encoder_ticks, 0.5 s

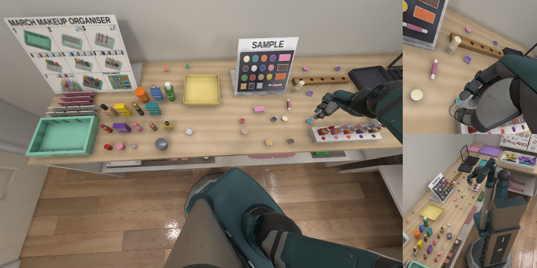R joints -18 -5 123 29 1, 470 151 151, -8 -1 -100, 95 29 -8, 13, tips 16 34 124, 22 61 125, 4 62 125. Torso joints 480. Base. Head 52 69. Camera -25 217 606, 23 28 -93, 78 -62 0
1842,1996,3450,2377,2063,13,16,34,124,22,61,125,4,62,125,480,0,0,2048,2634,2830

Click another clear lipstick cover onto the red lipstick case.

1952,2064,3381,2373,2054,1,18,54,116,21,47,120,5,55,122,480,0,0,2048,2635,2830
